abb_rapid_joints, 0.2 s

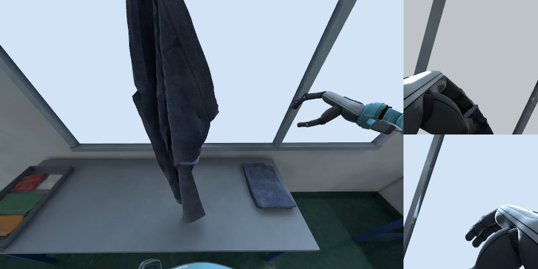R joints 120 90 -119 115 111 -17 6, 478 -320 779, 41 56 -72, 84 8 54, 51, tips 15 14 124, 21 80 126, 4 80 126. L joints 166 37 -135 93 149 -25 60, 465 91 1118, 20 -89 -42, -98 -14 -17, 0, tips 15 -42 122, 19 -56 125, 4 -56 124. Torso joints 747. Base. Head 0 40. Camera 96 0 1014, 77 0 -64, 0 -100 0
T_ROB_R: MoveAbsJ [120.1,89.6,-118.7,114.6,111.1,-16.7,5.5], vmax, fine, tool0;
T_ROB_R: g_MoveTo 51.1;
T_ROB_R: Set_thumb [15.0,13.7,124.4];
T_ROB_R: Set_index [21.2,79.8,125.6];
T_ROB_R: Set_middle [3.8,79.9,125.6];
T_ROB_L: MoveAbsJ [165.7,36.8,-134.7,92.6,149.3,-25.1,60.4], vmax, fine, tool0;
T_ROB_L: g_MoveTo 0.0;
T_ROB_L: Set_thumb [14.6,-42.1,122.1];
T_ROB_L: Set_index [19.0,-55.9,124.6];
T_ROB_L: Set_middle [3.7,-55.7,124.3];
Set_torso [747.1];
Set_base [0.0,0.0,0.0];
Set_head [0.0,40.0];

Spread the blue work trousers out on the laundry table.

T_ROB_R: MoveAbsJ [120.7,92.7,-118.0,110.3,140.0,-23.5,-23.3], vmax, fine, tool0;
T_ROB_R: g_MoveTo 51.3;
T_ROB_R: Set_thumb [15.1,13.5,124.4];
T_ROB_R: Set_middle [3.8,80.0,125.6];
T_ROB_L: MoveAbsJ [165.3,36.5,-133.5,90.3,149.6,-27.1,60.1], vmax, fine, tool0;
T_ROB_L: Set_thumb [18.6,-63.2,112.2];
T_ROB_L: Set_index [19.6,-39.2,117.5];
T_ROB_L: Set_middle [4.5,-48.8,120.6];
Set_base [0.1,0.0,0.0];
